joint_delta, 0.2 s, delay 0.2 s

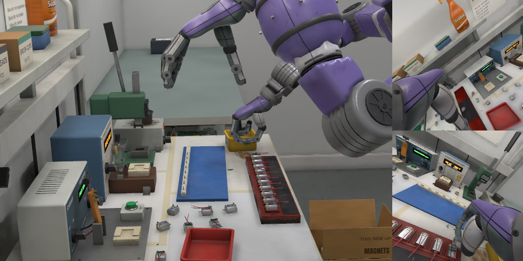R joints 88 84 -89 122 35 -39 70, 451 -314 66, 4 13 -99, 100 -6 4, 0, tips 17 39 106, 19 51 108, 7 44 67, -10 41 60. L joints 94 42 -21 108 53 -115 31, 534 264 370, 0 0 -100, -100 0 0, 96, tips 15 12 123, 21 -106 124, 4 -106 125, -13 -107 122. Torso joints 404. Base. Camera 491 1248 570, 6 -96 -28, -100 -5 -3

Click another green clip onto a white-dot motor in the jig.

R473511495542435490555500t500503499i500498498m500500500r500500501 B500500500
